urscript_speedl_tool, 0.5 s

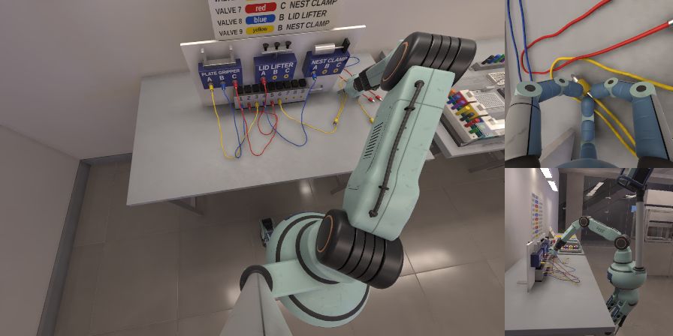R 490 654 694, 17 79 58, -21 61 -77, 11, tips 0 -17 132, 11 5 132, -11 4 132. Base. Head -9 68. Camera 661, 0 93 37, 100 0 0

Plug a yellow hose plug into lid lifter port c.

speedl(in_tool([-0.001, 0.001, 0.001, 0.00, 0.00, 0.00]), a=5)
rq_move(255)
set_thumb([0.000, 0.010, -0.004])
set_index([-0.008, -0.006, -0.007])
set_middle([0.008, -0.006, -0.007])
set_base([0.000, 0.000, 0.000])
set_head([0.00, 0.00])
